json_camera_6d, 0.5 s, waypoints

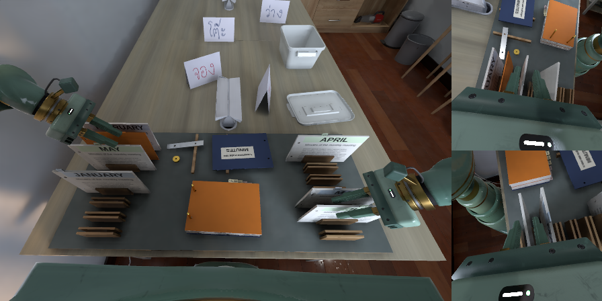R 276 137 446, -64 41 65, 2 -83 55, 26. L -301 -34 501, 64 43 63, -2 83 -55, 26. Base. Head 2 56. Camera 1342, 0 -56 -83
{"right": {"position": [0.276, 0.137, 0.446], "rotation": [-0.767, -0.366, -0.527, 0.020, -0.834, 0.551], "gripper": 0.026}, "left": {"position": [-0.301, -0.034, 0.501], "rotation": [0.767, -0.343, -0.543, -0.018, 0.834, -0.552], "gripper": 0.026}, "base": [0.000, 0.000, 0.000], "head": [0.032, 0.980]}

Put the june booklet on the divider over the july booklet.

{"right": {"position": [0.276, 0.137, 0.446], "rotation": [-0.767, -0.365, -0.527, 0.020, -0.835, 0.550], "gripper": 0.000}, "left": {"position": [-0.301, -0.034, 0.501], "rotation": [0.766, -0.343, -0.543, -0.018, 0.834, -0.552], "gripper": 0.026}, "base": [0.000, 0.000, 0.000], "head": [0.033, 0.980]}
